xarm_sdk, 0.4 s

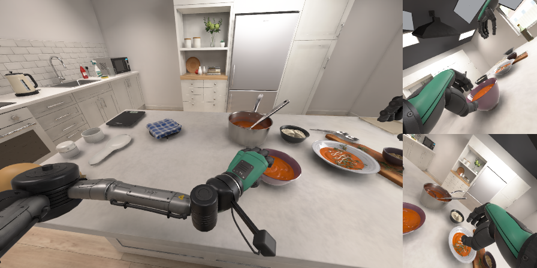R 466 -393 249, 41 8 -91, 90 14 42, 35, tips 15 22 125, 21 72 126, 4 73 125, -12 73 122, -28 74 109. L 438 -128 103, 56 -49 -67, -50 45 -74, 34, tips 15 -22 124, 21 -71 126, 4 -71 125, -13 -72 122, -28 -74 109. Camera 150 10 403, 84 11 -53, 12 -99 -2
right.set_servo_cartesian([466.2, -393.5, 249.3, 155.1, -0.6, 99.4])
right.set_gripper_position(313)
right.move_thumb(14.9, 21.8, 124.7)
right.move_index(20.6, 71.7, 125.5)
right.move_middle(3.9, 72.6, 125.1)
right.move_ring(-12.4, 72.5, 121.7)
right.move_little(-27.8, 74.4, 109.4)
left.set_servo_cartesian([437.6, -127.5, 103.2, -132.1, 0.3, -131.4])
left.set_gripper_position(303)
left.move_thumb(15.2, -22.1, 124.4)
left.move_index(20.9, -71.3, 125.5)
left.move_middle(4.0, -71.3, 125.0)
left.move_ring(-12.7, -72.3, 121.5)
left.move_little(-27.7, -74.2, 109.4)

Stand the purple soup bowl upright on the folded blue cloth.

right.set_servo_cartesian([465.9, -392.8, 249.9, 155.0, -0.6, 99.4])
right.set_gripper_position(311)
right.move_thumb(15.0, 21.8, 124.7)
right.move_index(20.5, 71.7, 125.5)
right.move_middle(4.0, 72.6, 125.0)
right.move_ring(-12.4, 72.6, 121.7)
right.move_little(-27.8, 74.6, 109.4)
left.set_servo_cartesian([440.8, -130.1, 90.0, -132.0, 0.2, -131.4])
left.set_gripper_position(302)
left.move_thumb(15.2, -22.6, 124.8)
left.move_index(20.9, -71.8, 124.9)
left.move_middle(4.0, -71.4, 125.0)
left.move_ring(-12.7, -72.0, 121.6)
left.move_little(-27.6, -73.8, 109.4)
